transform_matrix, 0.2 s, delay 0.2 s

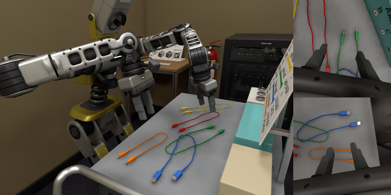R 414 -262 1028, 29 0 -96, 0 -100 0, 36. L 520 26 961, 17 21 -96, 77 -64 0, 63. Base. Camera 701 -727 1292, -49 79 -37, 86 51 -3
right matrix: 0.956 0.002 0.294 0.414 0.001 -1.000 0.004 -0.262 0.294 -0.004 -0.956 1.028; gripper: 0.036
left matrix: 0.613 0.771 0.172 0.520 0.741 -0.637 0.214 0.026 0.274 -0.003 -0.962 0.961; gripper: 0.063
base: 0.000 0.000 0.000

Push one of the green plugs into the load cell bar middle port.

right matrix: 0.956 0.001 0.295 0.414 0.000 -1.000 0.003 -0.262 0.295 -0.003 -0.956 1.028
left matrix: 0.609 0.774 0.174 0.533 0.743 -0.634 0.214 0.039 0.276 -0.001 -0.961 0.922; gripper: 0.031
